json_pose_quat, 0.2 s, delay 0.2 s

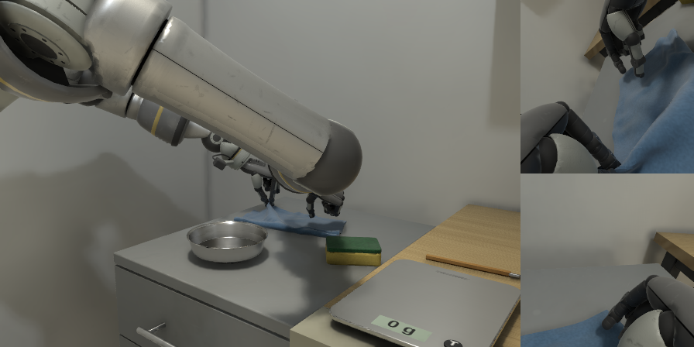R 791 -131 751, 33 35 -88, 77 -64 3, 21, tips 12 16 105, 13 63 105, 5 36 62, -8 33 55, -18 33 50. L 785 12 751, 17 -9 -98, -57 80 -18, 0, tips 10 -32 105, 14 -42 105, 5 -38 53, -8 -36 47, -18 -35 43. Camera -64 -654 1046, 76 62 -20, 63 -77 0
{"right": {"position": [0.791, -0.131, 0.751], "rotation": [0.093, -0.877, -0.412, -0.230], "gripper": 0.021, "thumb": [0.012, 0.016, 0.105], "index": [0.013, 0.063, 0.105], "middle": [0.005, 0.036, 0.062], "ring": [-0.008, 0.033, 0.055], "little": [-0.018, 0.033, 0.050]}, "left": {"position": [0.785, 0.012, 0.751], "rotation": [0.068, -0.306, 0.947, -0.071], "gripper": 0.000, "thumb": [0.010, -0.032, 0.105], "index": [0.014, -0.042, 0.105], "middle": [0.005, -0.038, 0.053], "ring": [-0.008, -0.036, 0.047], "little": [-0.018, -0.035, 0.043]}}

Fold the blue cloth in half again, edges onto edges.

{"right": {"position": [0.813, -0.134, 0.748], "rotation": [0.077, -0.921, -0.282, -0.257], "thumb": [0.013, 0.015, 0.104], "little": [-0.018, 0.033, 0.049]}, "left": {"rotation": [0.075, -0.306, 0.945, -0.086], "thumb": [0.013, -0.048, 0.100], "index": [0.016, -0.029, 0.099], "middle": [0.006, -0.037, 0.053], "ring": [-0.009, -0.035, 0.047]}}
